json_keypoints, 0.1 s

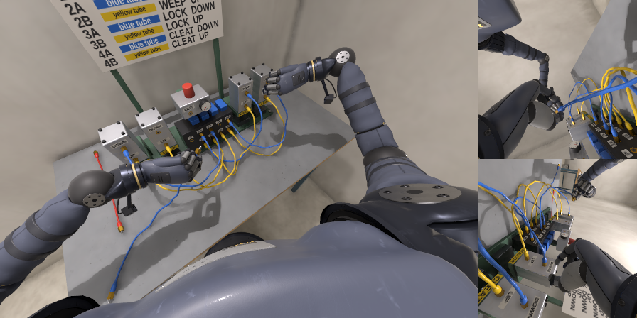R 584 -282 245, 78 37 -50, -43 90 0, 12, tips 15 28 124, 15 66 125, 7 44 75, -10 40 66, -21 39 60. L 389 24 221, 74 -57 -35, 61 79 0, 0, tips 14 -36 123, 21 -57 125, 6 -45 62, -10 -43 56, -22 -42 51. Base. Camera 116 -21 601, 50 -16 -85, -30 -95 0
{"right": {"points": [490.1, -326.6, 305.4, 590.6, -296.3, 245.2, 577.0, -267.7, 245.2], "thumb": [14.9, 27.9, 124.3], "index": [15.3, 65.7, 125.1], "middle": [6.7, 43.6, 74.5], "ring": [-9.6, 39.9, 65.7], "little": [-20.9, 38.7, 59.5]}, "left": {"points": [299.4, 92.0, 262.8, 394.7, 31.5, 220.8, 382.4, 15.6, 220.7], "thumb": [14.0, -36.4, 123.3], "index": [20.5, -57.4, 125.1], "middle": [6.5, -45.5, 62.4], "ring": [-10.4, -43.3, 55.9], "little": [-21.8, -41.8, 50.6]}, "base": [0.0, 0.0, 0.000]}

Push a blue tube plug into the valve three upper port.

{"right": {"points": [489.8, -326.5, 305.5, 590.3, -295.9, 245.4, 576.8, -267.7, 245.4], "thumb": [15.5, 27.7, 124.2], "index": [15.4, 65.9, 125.5], "middle": [6.6, 43.6, 74.7], "ring": [-9.6, 39.8, 65.6], "little": [-20.7, 38.6, 59.5]}, "left": {"points": [296.4, 75.8, 258.3, 390.5, 14.8, 214.4, 378.1, -0.9, 214.4], "thumb": [21.0, -50.4, 118.3], "index": [18.5, -42.4, 119.1], "middle": [6.4, -44.8, 63.3], "ring": [-10.8, -42.8, 55.5], "little": [-21.3, -41.8, 50.5]}}
